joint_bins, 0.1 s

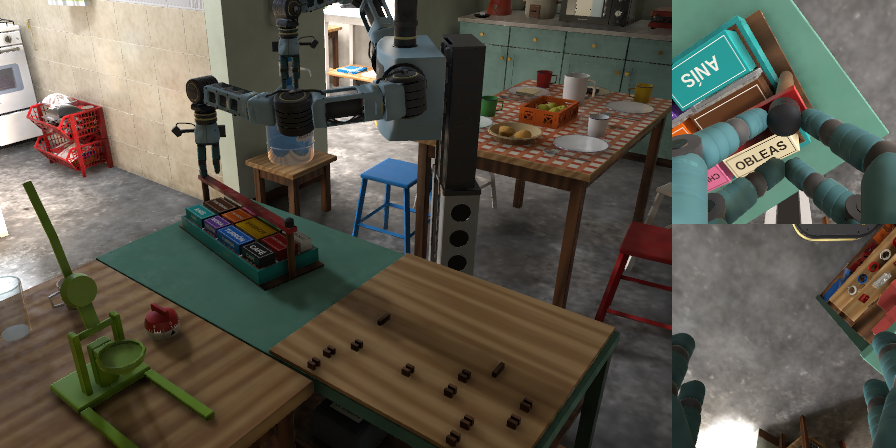R joints -13 128 29 119 -52 82 131, 385 -262 305, 0 0 -100, 0 100 0, 112, tips 19 -66 131, 19 66 131, -19 66 131, -19 -66 131. L joints 85 17 -81 59 -100 94 -40, 595 114 154, 2 2 -100, 15 -99 -2, 18, tips 19 17 131, 19 -17 131, -19 -6 128, -19 7 128. Torso joints 733. Base. Camera 250 1709 779, 0 -89 -45, -100 1 -2

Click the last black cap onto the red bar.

128 128 128 128 128 128 128 255 128 128 128 128 128 128 128 128 128 128 128 128 130 128 129 129 129 130 128 62 128 132 128 128 124 128 128 122 129 128 133 129 128 128 128 128
